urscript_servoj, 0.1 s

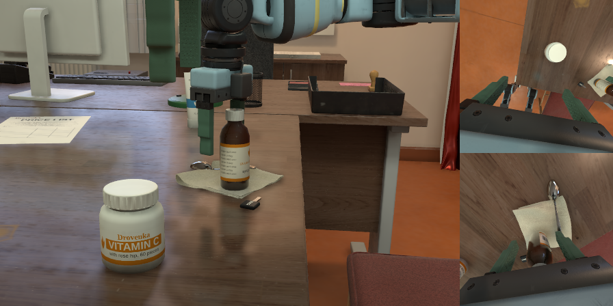R joints 120 72 -90 106 88 -86 60, 484 -411 75, 1 0 -100, -43 -90 0, 76. L joints 138 0 -85 79 -77 98 -100, 482 -73 236, 0 0 -100, 0 -100 0, 110. Torso joints 306. Camera 378 409 283, 11 -96 -26, -99 -11 1
servoj([2.0925, 1.2548, -1.5746, 1.8522, 1.5277, -1.5088, 1.0486]) # right
rq_move(80) # right
servoj([2.4064, -0.0027, -1.4759, 1.3725, -1.3419, 1.7094, -1.7379]) # left
rq_move(0) # left
set_torso([0.306])

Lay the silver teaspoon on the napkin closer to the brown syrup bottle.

servoj([2.0924, 1.2212, -1.5607, 1.7205, 1.5361, -1.5182, 0.9412]) # right
rq_move(103) # right
